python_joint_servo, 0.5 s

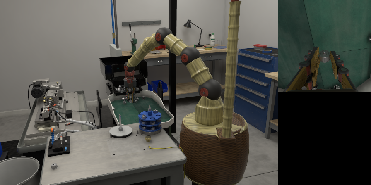R joints 41 38 13 79 -8 42 -139, 560 -488 17, 4 -16 -99, 97 24 0, 26. Torso joints 162. Base. Camera 275 1406 690, 11 -95 -31, -99 -10 -4
arm.servo_j([0.709, 0.658, 0.226, 1.386, -0.139, 0.741, -2.431])
arm.gripper.move(0.026)
torso.move(0.162)
base.move(0.000, 0.000, 0.000)

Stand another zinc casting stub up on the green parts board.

arm.servo_j([0.738, 0.735, 0.180, 1.311, 0.132, 1.095, -2.636])
arm.gripper.move(0.000)
